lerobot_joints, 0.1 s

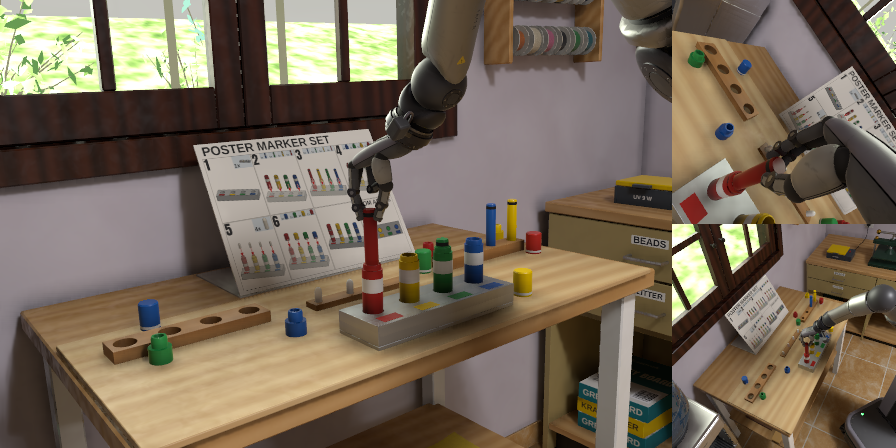R joints 139 -13 -41 131 133 -27 -104, 410 -357 190, 5 1 -100, 76 -65 3, 11, tips 12 26 105, 21 49 106, 6 50 105, -8 36 47. Torso joints 832. Base. Camera 444 533 365, 2 -98 -21, -100 -1 -4
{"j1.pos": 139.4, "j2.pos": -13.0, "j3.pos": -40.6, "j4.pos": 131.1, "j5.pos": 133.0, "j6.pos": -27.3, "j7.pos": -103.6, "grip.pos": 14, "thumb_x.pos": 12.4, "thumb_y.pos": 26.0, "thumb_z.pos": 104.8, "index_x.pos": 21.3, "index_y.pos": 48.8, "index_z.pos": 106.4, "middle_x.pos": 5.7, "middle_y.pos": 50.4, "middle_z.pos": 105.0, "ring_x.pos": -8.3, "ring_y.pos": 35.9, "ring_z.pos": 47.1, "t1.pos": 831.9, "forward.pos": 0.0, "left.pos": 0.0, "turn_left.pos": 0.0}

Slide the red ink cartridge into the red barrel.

{"j1.pos": 137.8, "j2.pos": -13.3, "j3.pos": -40.7, "j4.pos": 130.9, "j5.pos": 134.5, "j6.pos": -28.3, "j7.pos": -104.0, "grip.pos": 0, "thumb_x.pos": 15.8, "thumb_y.pos": 43.6, "thumb_z.pos": 98.8, "index_x.pos": 17.7, "index_y.pos": 36.4, "index_z.pos": 101.8, "middle_x.pos": 5.2, "middle_y.pos": 44.1, "middle_z.pos": 102.2, "ring_x.pos": -8.3, "ring_y.pos": 35.3, "ring_z.pos": 46.9, "t1.pos": 831.9, "forward.pos": 0.1, "left.pos": 0.1, "turn_left.pos": 0.0}
